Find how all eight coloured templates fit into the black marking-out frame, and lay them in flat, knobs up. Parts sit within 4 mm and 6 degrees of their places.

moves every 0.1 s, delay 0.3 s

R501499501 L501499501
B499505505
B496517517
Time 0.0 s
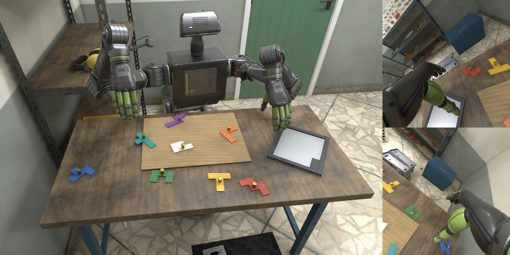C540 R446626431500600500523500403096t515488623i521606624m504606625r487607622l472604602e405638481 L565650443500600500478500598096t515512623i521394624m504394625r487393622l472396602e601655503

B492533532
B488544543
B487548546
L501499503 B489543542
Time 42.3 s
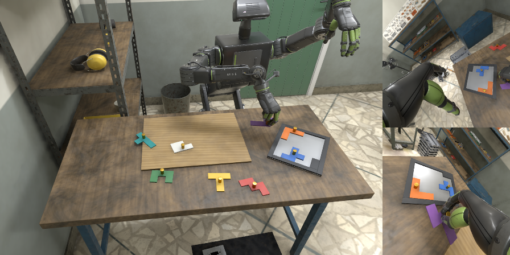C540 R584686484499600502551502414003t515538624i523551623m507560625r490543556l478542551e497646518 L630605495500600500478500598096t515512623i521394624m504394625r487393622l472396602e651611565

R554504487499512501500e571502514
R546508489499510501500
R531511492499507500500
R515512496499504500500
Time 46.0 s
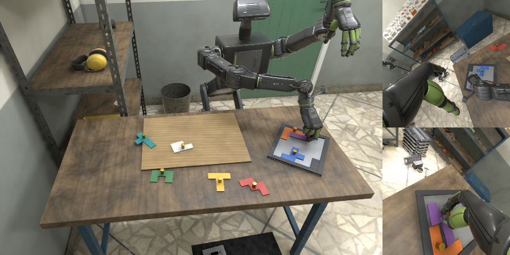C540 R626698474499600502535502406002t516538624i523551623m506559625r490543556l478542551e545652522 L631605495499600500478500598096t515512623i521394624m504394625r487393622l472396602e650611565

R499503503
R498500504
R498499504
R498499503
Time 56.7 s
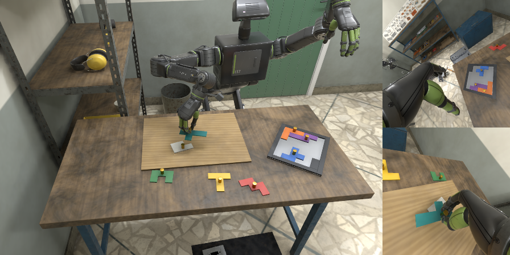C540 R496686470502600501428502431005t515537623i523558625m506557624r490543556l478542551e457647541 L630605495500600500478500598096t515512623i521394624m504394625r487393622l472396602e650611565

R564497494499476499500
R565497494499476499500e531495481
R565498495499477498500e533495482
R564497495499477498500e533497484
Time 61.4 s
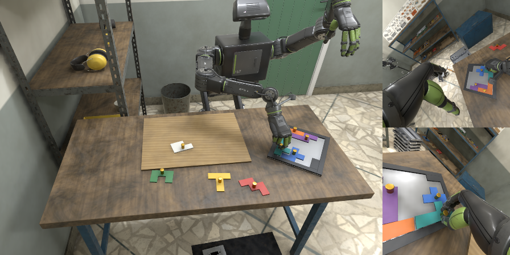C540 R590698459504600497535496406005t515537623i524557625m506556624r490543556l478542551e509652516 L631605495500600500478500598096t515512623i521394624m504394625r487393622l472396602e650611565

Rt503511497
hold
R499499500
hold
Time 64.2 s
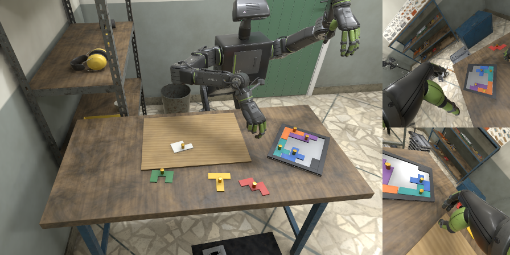C540 R557682461503600498553496416029t515525625i524569626m506568625r490540566l479539560e482647523 L630605495500600500478500598096t515512623i521394624m504394625r487393622l472396602e651611565

R434499506501488502500
R434499506501488502500
R435499506500488501500
R435499507500488501500e481504521
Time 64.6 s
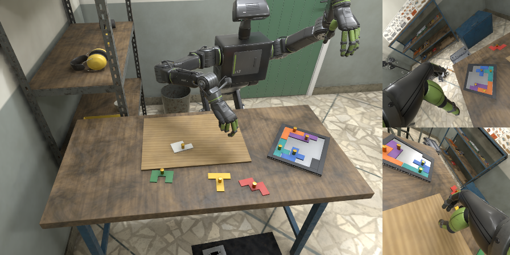C540 R529682464503600498567497426029t515525625i524569626m506568625r490540566l479539560e462652535 L630605495500600500478500598096t515512623i521394624m504394625r487393622l472396602e650611565

R435499507500488502500e486500517
R435498506500488502500
R441500506501489501500
R448501505501490501500
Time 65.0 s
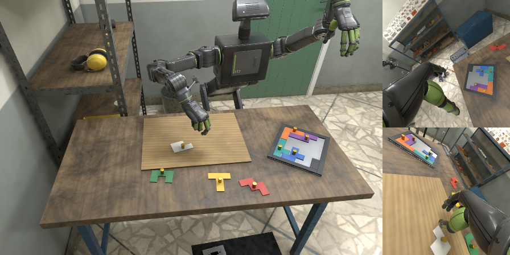C540 R500682466502600499579498439029t515525625i524569626m506568625r490540566l479539560e452655545 L630605495500600500478500598096t515512623i521394624m504394625r487393622l472396602e651611565

R462502504500492501500
R478503503500495501500
R490503502
R497501502
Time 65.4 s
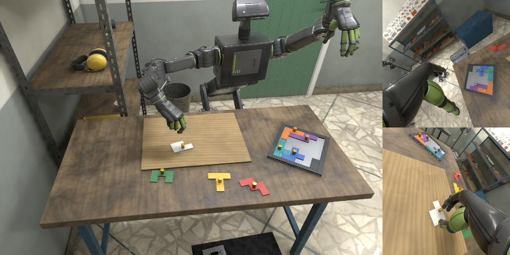C540 R475683468501600500588499452029t515525625i524569626m506568625r490540566l479539560e449656548 L630605495500600500478500598096t515512623i521394624m504394625r487393622l472396602e651611565

hold
hold
hold
hold
hold
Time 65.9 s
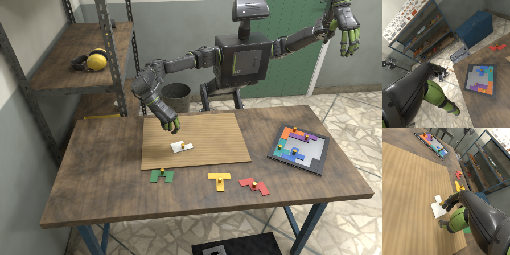C540 R471684468500600500589500455029t515525625i524569626m506568625r490540566l479539560e450656548 L630605495500600500478500598096t515512623i521394624m504394625r487393622l472396602e651611565

R502498501
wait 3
B502498504
B508494516
B517489533
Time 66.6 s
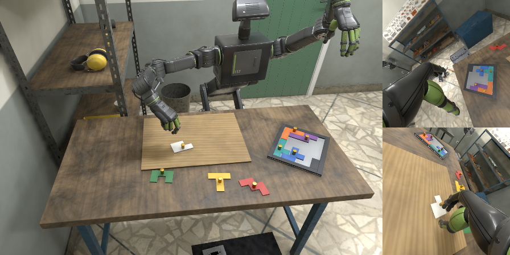C540 R471684468500600500589500454029t515525625i524569626m506568625r490540566l479539560e450656548 L630605495500600500478500598096t515512623i521394624m504394625r487393622l472396602e651611565

B526485549
B532482560
R502501497 B534480565
B534479566
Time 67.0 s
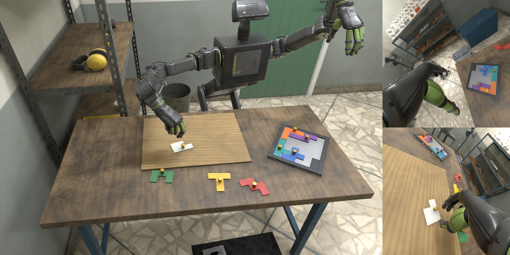C540 R479683458500600499592499460029t515525625i524569626m506568625r490540566l479539560e452656539 L636604496500600500472500596096t515512623i521394624m504394625r487393622l472396602e651611566

B532481561
B526485551
B519489537
B509494519
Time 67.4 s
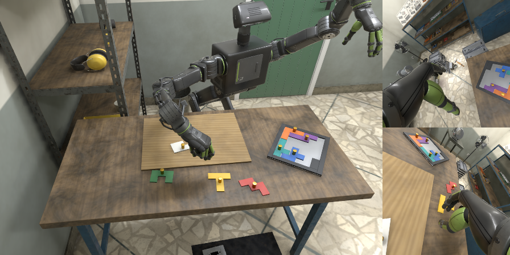C540 R507684427500600500598500479029t515525625i524569626m506568625r490540566l479539560e464656503 L654605493500600500454499589096t515512623i521394624m504394625r487393622l472396602e655611567

hold
hold
hold
hold
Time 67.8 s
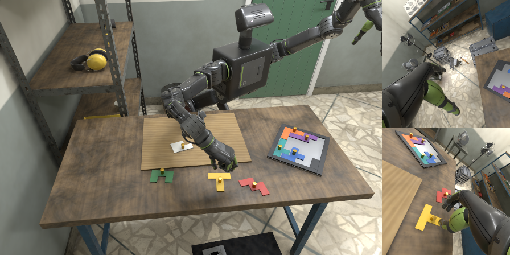C540 R523684415500600500599500488029t515525625i524569626m506568625r490540566l479539560e474656483 L663605495499600500446499584096t515512623i521394624m504394625r487393622l472396602e658611569

hold
hold
hold
hold
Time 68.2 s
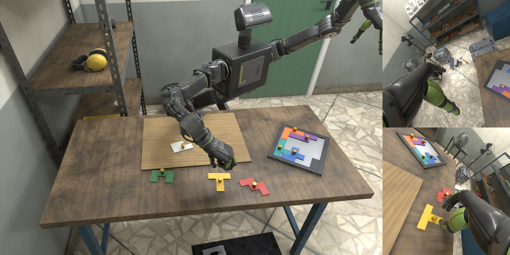C540 R522684416500600500599500488029t515525625i524569626m506568625r490540566l479539560e474656483 L662605496500600500446500584096t515512623i521394624m504394625r487393622l472396602e657611568

hold
R500500501
R500509501
R500519502
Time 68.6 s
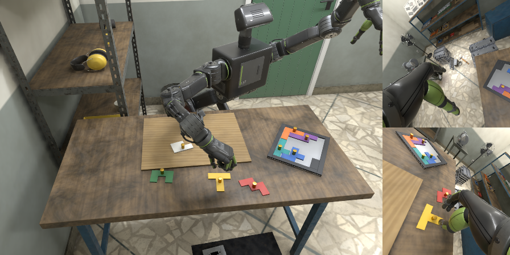C540 R522684416500600500599500488029t515525625i524569626m506568625r490540566l479539560e474656483 L662605496500600500446500584096t515512623i521394624m504394625r487393622l472396602e657611568

R500530502
R499536502
R500531502
R500520502
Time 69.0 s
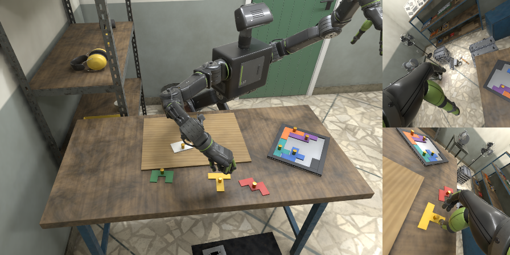C540 R522690416500600500599500488029t515525625i524569626m506568625r490540566l479539560e474658483 L662605495500600500446500584096t515512623i521394624m504394625r487393622l472396602e657611568

R500508502
R500501502
hold
hold
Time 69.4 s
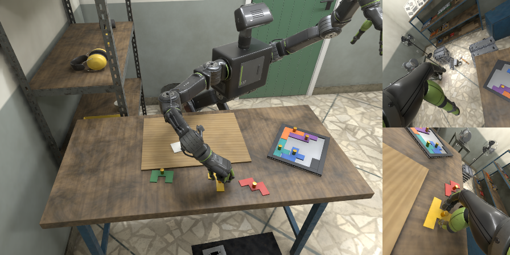C540 R522702416500600500599500488029t515525625i524569626m506568625r490540566l479539560e471662485 L662605495500600500446500584096t515512623i521394624m504394625r487393622l472396602e657611568

Rt500507500i500493500m500494500
Rt500504500i500496500m500498500
Rt500509498i499496499m500496499r500500499l500501499
Rt500505500i500494500m500495500r500500501l500501500
Ri500495500r500500501
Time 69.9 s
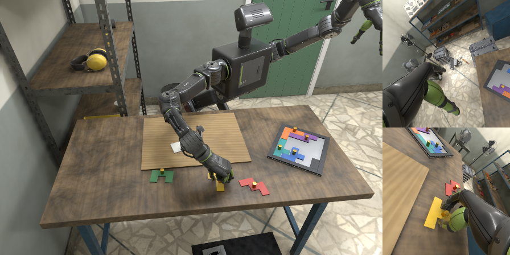C540 R522702416500600500599500488023t515528625i524565626m506566625r490540566l479539560e471662485 L662605495500600500446500584096t515512623i521394624m504394625r487393622l472396602e657611568

Rt500502500i500495500m500496500
Rt500502500i500498500m500499500l500499500
Rt500507498i500496499m500497499r500500499l500500499
Rt501511497i499494498m500494498r500500497l500500497
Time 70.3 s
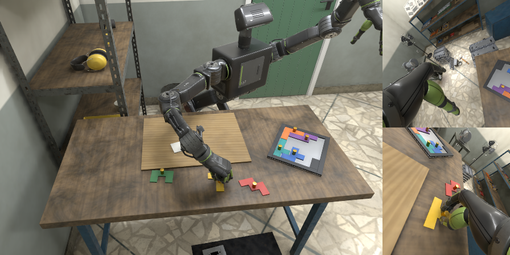C540 R522702416500600500599500488012t516533625i524559626m506561625r490540566l479540560e471662485 L662605495500600500446500584096t515512623i521394624m504394625r487393622l472396602e657611568

Rt500508497i499496498m500495498l501500497
Rt500508497r500500497l501501497
R501496501t500509497i499497499m499495498r500500497
R500492501i499496499m499494498r500500497l500500498
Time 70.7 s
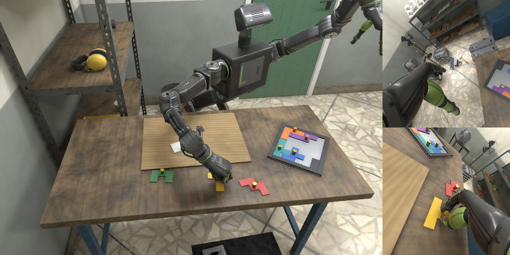C540 R522702416500600500599500488006t516536624i523556625m507559625r490540565l479539558e471662485 L662605495500600500446500584096t515512623i521394624m504394625r487393622l472396602e657611568

R500481501r500500497l500500498
R500472501t501509497r500500497l500500498
R501469501t501511496i500496498m500494497l500501498
R501473502t501512496i499495498m500493497r500501498l500501498
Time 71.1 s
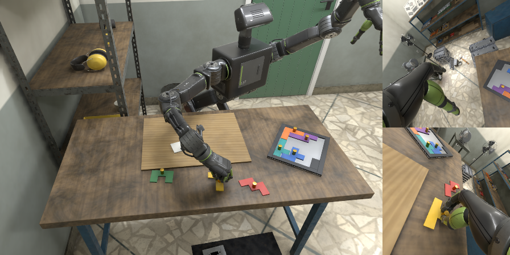C540 R522700416500600500599500488006t515537624i523556625m506559625r490540561l479540555e471662485 L662605495500600500446500584096t515512623i521394624m504394625r487393622l472396602e657611568

R501483502t501514495i499494498m500492496r500501498l500501498
hold
Rr499501499
hold
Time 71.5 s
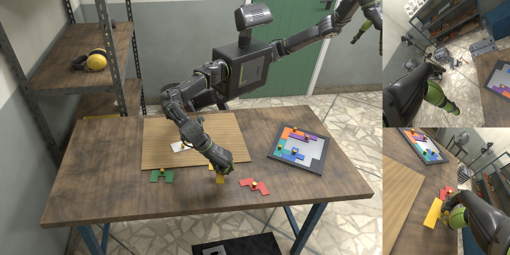C540 R522689416500600500599500488005t516537623i523555624m506559625r490540558l478541552e473659484 L662605495500600500446500584096t515512623i521394624m504394625r487393622l472396602e657611568

R501498502
R506493504500503500500t500514495r500502499
R514489507500508500500
R530489513500517500500e491496507
R545492519499526500500e489496508
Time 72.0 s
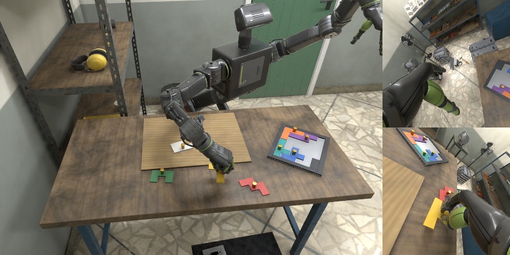C540 R522689416500600500599500488004t516537623i523554625m506559625r490541557l478541551e473659484 L662605495500600500446500584096t515512623i521394624m504394625r487393622l472396602e657611568

R553495524499531499500e493499505
R557497525499533499500e503497498
R558498525500533499500e514494490
R558498525500533498500
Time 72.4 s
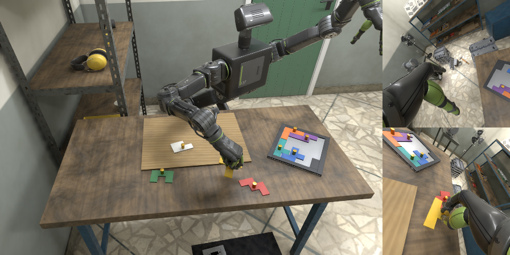C540 R534686421499600500594500465004t516537623i523554624m506559625r490543556l478541551e470657486 L662605495500600500446500584096t515512623i521394624m504394625r487393622l472396602e657611568

R559498525500535498500
R561498526500536498500
R563498527499537498500e567484474
R563498527500537499500e581483478
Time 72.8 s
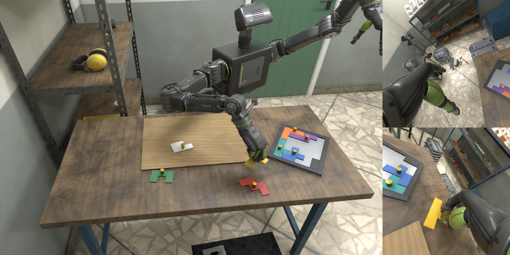C540 R558685431500600499567499425004t516537623i523554624m506559625r490543556l478541551e475655483 L662605495500600500446500584096t515512623i521394624m504394625r487393622l472396602e657611568

R563498527500537499500e589485486
R564499528500537498500e593487497
R562500528500536498500e591479511
R560500527501535499500e590472525
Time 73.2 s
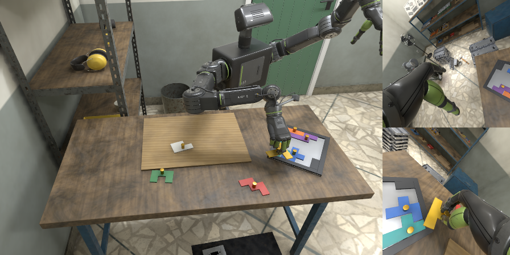C540 R584685442501600498519498402004t516537623i523554624m506559625r490543556l478541551e503649472 L662605495500600500446500584096t515512623i521394624m504394625r487393622l472396602e657611568

R553502524500531499500e580475533
R542507519499525499500i499496498m500491495e564490532
R528511513500517499500e543502523
R512514506500508499500
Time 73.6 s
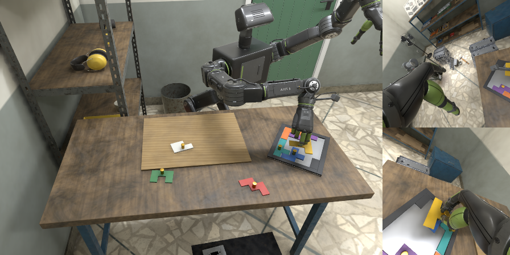C540 R611686453502600498466499406004t516538623i523554624m506559625r490543556l478541551e542641476 L662605495499600500446500584096t515512623i521394624m504394625r487393622l472396602e657611568

R502510501500503499500
R499505500
R499500501
hold
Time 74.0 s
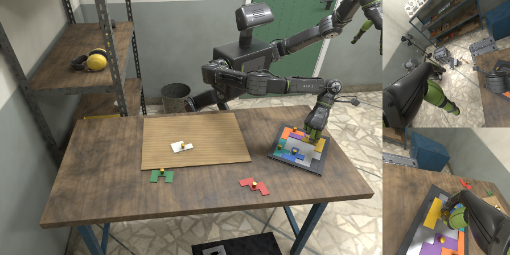C540 R624690458502600497442498418004t516537623i523554624m506559625r490543556l478541551e561639485 L663605496499600500446500584096t515512623i521394624m504394625r487393622l472396602e657611568

hold
hold
hold
hold
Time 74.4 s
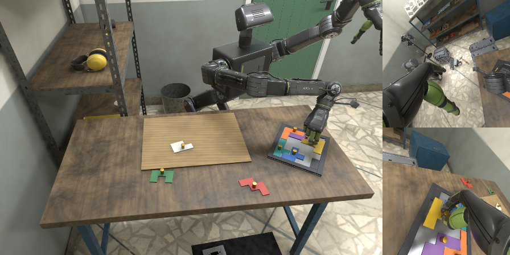C540 R625692459503600497442499419004t516537623i523554624m506559625r490543556l478541551e561640485 L662605496499600500446500584096t515512623i521394624m504394625r487393622l472396602e657611568

hold
R498499500
hold
R498499500
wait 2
R499499501499499500500
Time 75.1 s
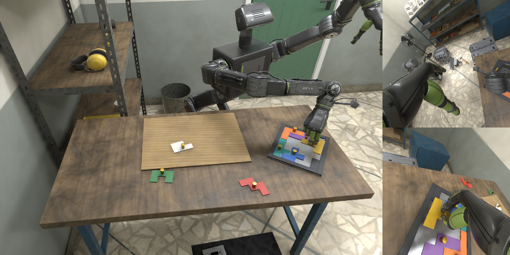C540 R624692458503600497442499419004t516537623i523554624m506559625r490543556l478541551e561640485 L662605496499600500446500584096t515512623i521394624m504394625r487393622l472396602e657611568

R499502502498497500500
R498505502497495500500
R498511502
R499516501499498500500
R499515501
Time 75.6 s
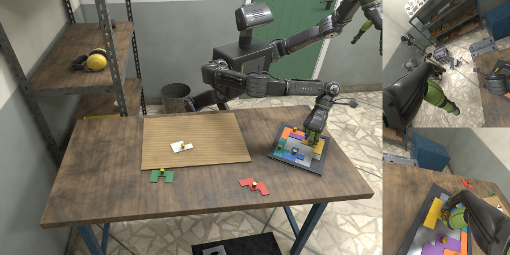C540 R624693458503600495444497417004t516537623i523554624m506559625r490543556l478541551e561640485 L662605496499600500446500584096t515512623i521394624m504394625r487393622l472396602e657611568

R499511500
R500505499
R500501498
hold
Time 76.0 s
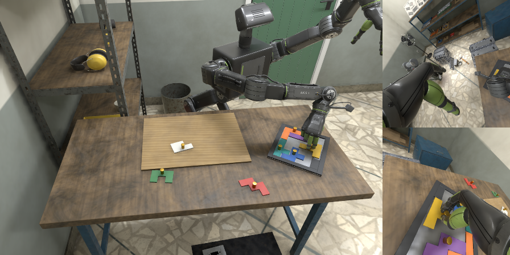C540 R624699459502600494447496416004t516537623i523554624m506559625r490543556l478541551e560643483 L662605496499600500446500584096t515512623i521394624m504394625r487393622l472396602e657611568

R499499499
R499499499
hold
hold
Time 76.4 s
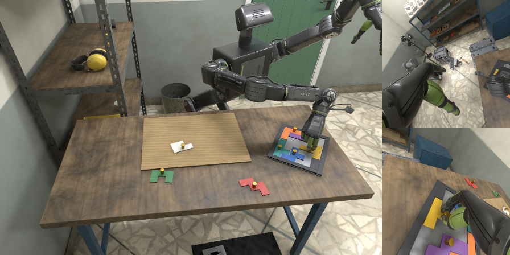C540 R624700458503600494447496416004t516537623i523554624m506559624r490543556l478541551e560644483 L662605496499600500446500584096t515512623i521394624m504394625r487393622l472396602e657611568

hold
Rt499514495i499497499
R500499500
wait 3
Rt500507498i500498500m500495498
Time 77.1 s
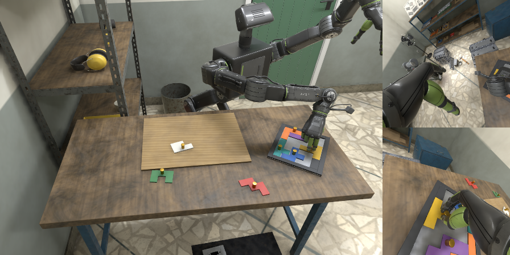C540 R625700457503600494447496416004t515538623i523555624m506559624r490543556l478541551e561644483 L662605496499600500446500584096t515512623i521394624m504394625r487393622l472396602e657611568

Rt500499500i500499500m500499500
Rt500498500i500502500m500502500
R499500501t500496500i500505500m500504500
Rt500491500i501512500m500510500r500499502l500499502
Rt500490500i500513500m500510500r500498504l500499504
Ri500509500m500504500r500499503l500499503
Rt500497501i500503501r500499506l501499505
R498493500t500499501
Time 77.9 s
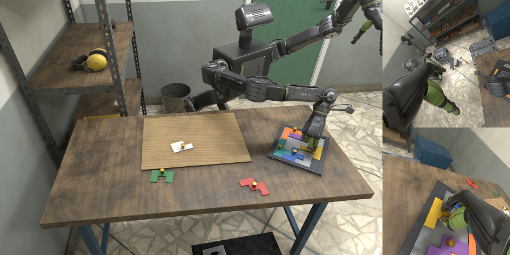C540 R625700458503600494447496416015t515532624i524560625m506565625r490543557l478541552e561644483 L662605496499600500446500584096t515512623i521394624m504394625r487393622l472396602e657611568

R498483500r500499505l501499504
R491472499500497500500r500500502l500500502e490482499
R477464496500493500500r500500502l500500501
R459467492500487501500e450470486
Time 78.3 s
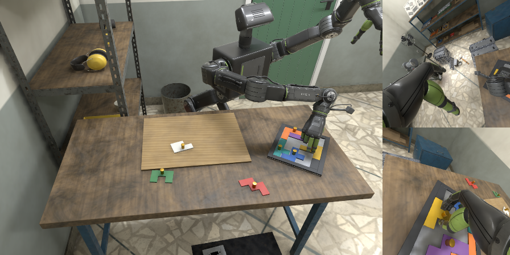C540 R625700457503600494447496416029t515525624i524569625m506569625r490541563l479539557e560644483 L662605496499600500446500584096t515512623i521394624m504394625r487393622l472396602e657611568

R443480489500482501500e432473483
R434492487500479502500e420485484
R432497487501478502500e416497488
R433499488501478502500e414509494
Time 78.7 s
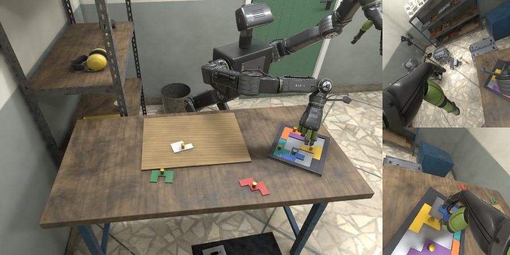C540 R616687456503600493456495410029t515525625i524568626m506569625r490540566l479539559e548634480 L663605496499600500446500584096t515512623i521394624m504394625r487393622l472396602e657611568

R433499488500478501500e412518502
R434499488500478501500
R433498488501479502500
R432499488501478502500
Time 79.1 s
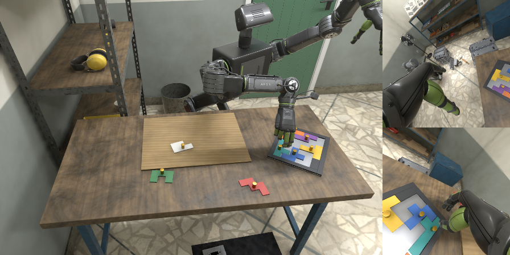C540 R587685450502600495487495401029t515525625i524568626m506569625r490540566l479539559e512632475 L662605496500600500446500584096t515512623i521394624m504394625r487393622l472396602e657611568

R433499488500478502500
R433499487500478502500
R434498487501478501500
R433499488501478501500
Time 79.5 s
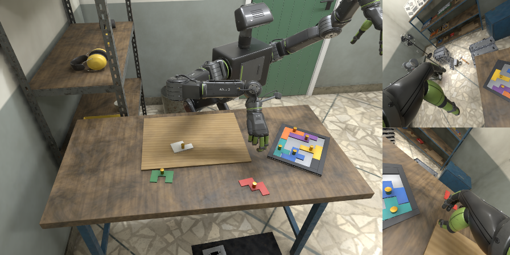C540 R558685445502600496520496402029t515525625i524568626m506569625r490540566l479539559e477644484 L662605495500600500446500584096t515512623i521394624m504394625r487393622l472396602e657611568

R434499489500478502500
R434499488500478502500
R434499488500478501500e490516518
R433499488500477501500e496512508
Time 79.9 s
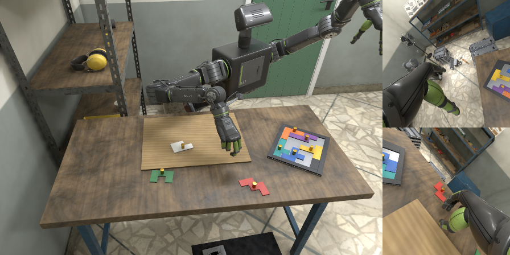C540 R530685439502600498550497413029t515525625i524568626m506569625r490540566l479539559e455659501 L662605495500600500446500584096t515512623i521394624m504394625r487393622l472396602e657611568

R434499488500477501500
R435500489501478502500
R438501489501478502500
R444505490500480501500
